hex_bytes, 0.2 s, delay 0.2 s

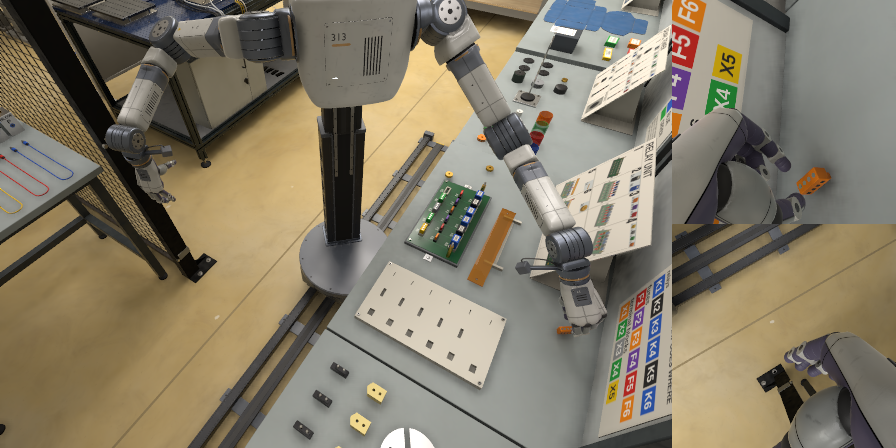R -541 809 842, 13 71 69, -12 71 -70, 96, tips 15 -12 123, 21 106 124, 4 106 125, -13 107 122, -28 104 102. L 561 857 373, 34 94 1, -3 0 100, 12, tips 15 -28 124, 15 -66 125, 6 -44 74, -10 -40 66, -21 -39 60. Base. Camera 910, -1 78 63, 100 2 0

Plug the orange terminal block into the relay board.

800800800800800800000800800800800800800800800800800800800800800800800800800800800800E03800800800800800800800800800800800800800800800800800800
